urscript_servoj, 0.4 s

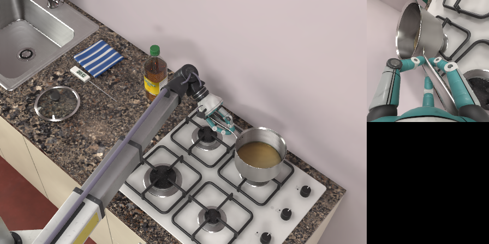R joints -56 202 223 -59 -100 -84, 678 573 144, 61 -60 -51, -36 36 -86, 4, tips 0 -16 143, 5 6 146, -5 6 147. Torso joints 707. Camera 418 -491 1686, 5 58 -81, 100 -6 2
servoj([-0.9857, 0.202, 0.223, -1.0225, -1.7393, -1.4684])
rq_move(247)
set_thumb([0.000, -0.016, 0.143])
set_index([0.005, 0.006, 0.146])
set_middle([-0.005, 0.006, 0.147])
set_torso([0.707])

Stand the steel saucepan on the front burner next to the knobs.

servoj([-0.9988, 0.183, 0.204, -1.0501, -1.7531, -1.4663])
rq_move(216)
set_thumb([0.000, -0.002, 0.135])
set_index([-0.023, -0.014, 0.120])
set_middle([0.024, -0.014, 0.120])
